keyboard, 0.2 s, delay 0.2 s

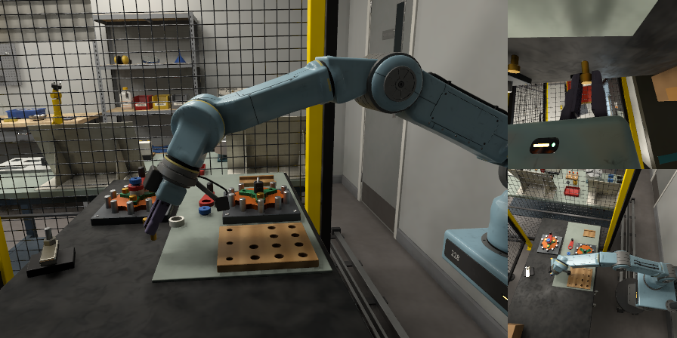R -179 256 574, -47 87 -17, 34 0 -94, 15. Base. Camera 318, -1 27 96, 100 3 0

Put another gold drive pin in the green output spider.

> d14 r5 w11 q1 x15
